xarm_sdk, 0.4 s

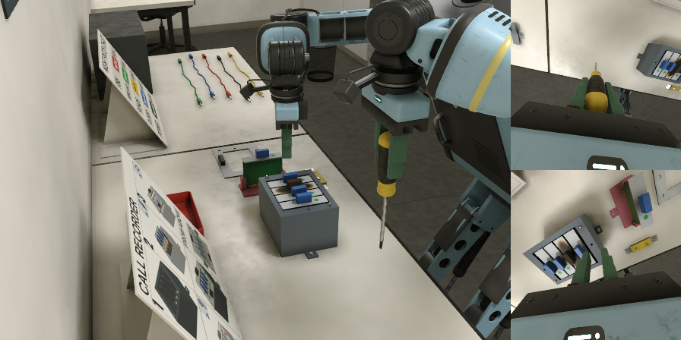R 474 -74 160, 0 -1 -100, -28 -96 1, 20. L 436 313 312, -1 0 -100, 1 -100 0, 29. Base. Camera 794 965 702, -20 -85 -48, -97 25 -4
right.set_servo_cartesian([473.7, -74.0, 159.7, 179.7, -0.2, -16.0])
right.set_gripper_position(156)
left.set_servo_cartesian([435.5, 312.9, 312.2, -180.0, 0.3, 0.6])
left.set_gripper_position(222)
base.move(0.0, 0.0, 0.0)

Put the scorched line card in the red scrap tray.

right.set_servo_cartesian([475.9, -13.9, 154.8, 179.9, -0.3, -2.9])
left.set_servo_cartesian([435.4, 312.8, 312.5, -180.0, 0.3, 0.6])
left.set_gripper_position(0)
base.move(0.1, 0.0, 0.0)
